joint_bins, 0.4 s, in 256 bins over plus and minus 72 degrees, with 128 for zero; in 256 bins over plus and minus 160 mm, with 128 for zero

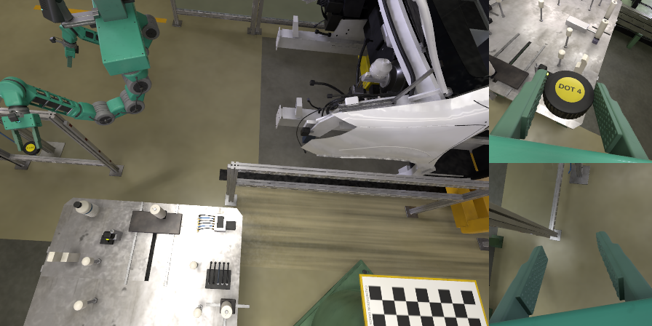R joints -1 -51 75 105 138 122 -41, 413 -230 299, 50 0 -87, 0 -100 0, 62. L joints 11 27 48 77 -4 -142 -96, 469 522 574, 11 84 -53, 99 -13 0, 57. Torso joints 378. Base. Camera -165 1204 1562, -19 -33 -92, -94 32 8

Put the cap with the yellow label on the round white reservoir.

128 128 128 128 128 128 128 153 128 129 128 127 128 127 129 109 128 128 128 128
